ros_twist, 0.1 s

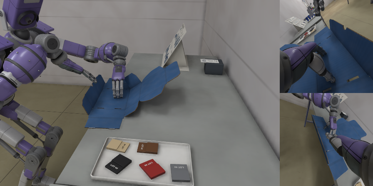R 433 -171 906, -7 -6 -100, 65 76 -10, 29, tips 56 104 74, 26 144 96, 4 153 102, -18 142 102. L 575 44 796, 2 -1 -100, -13 99 -1, 88, tips 15 4 125, 21 -98 125, 4 -99 125, -13 -99 122. Base. Camera 849 -1053 1300, -13 90 -41, 99 14 1

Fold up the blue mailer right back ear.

right_twist: {linear: {x: 0.014, y: 0.000, z: 0.026}, angular: {x: -0.08, y: 0.03, z: -0.16}}
right_gripper: {position: 0.029}
right_thumb: {thumb_x: 0.000, thumb_y: 0.000, thumb_z: 0.000}
right_index: {index_x: 0.000, index_y: 0.000, index_z: 0.000}
right_middle: {middle_x: 0.000, middle_y: 0.000, middle_z: 0.000}
right_ring: {ring_x: 0.000, ring_y: 0.000, ring_z: 0.000}
left_twist: {linear: {x: 0.000, y: 0.000, z: 0.000}, angular: {x: 0.00, y: 0.00, z: 0.00}}
left_gripper: {position: 0.091}
left_thumb: {thumb_x: 0.000, thumb_y: 0.000, thumb_z: 0.000}
left_index: {index_x: 0.000, index_y: 0.000, index_z: 0.000}
left_middle: {middle_x: 0.000, middle_y: 0.000, middle_z: 0.000}
left_ring: {ring_x: 0.000, ring_y: 0.000, ring_z: 0.000}
cmd_vel: {linear: {x: 0.000, y: 0.000}, angular: {z: 0.00}}
